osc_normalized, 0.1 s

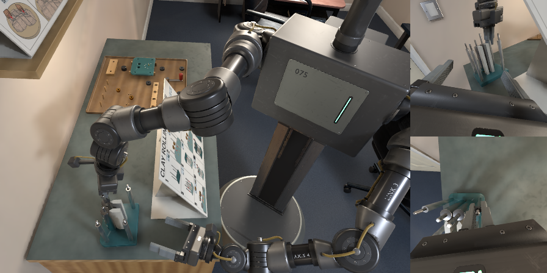R 607 -402 136, 20 -16 -97, -62 -78 0, 13. L 600 -182 121, 29 -96 0, -83 -25 -50, 110. Base. Camera 808 41 920, -56 -31 -77, -56 83 7

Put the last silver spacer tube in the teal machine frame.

[0.000, 0.000, 0.000, 0.000, 0.000, 0.000, 0.50, 0.000, 0.000, 0.000, 0.000, 0.000, 0.000, -1.00, 0.000, 0.000, 0.000]
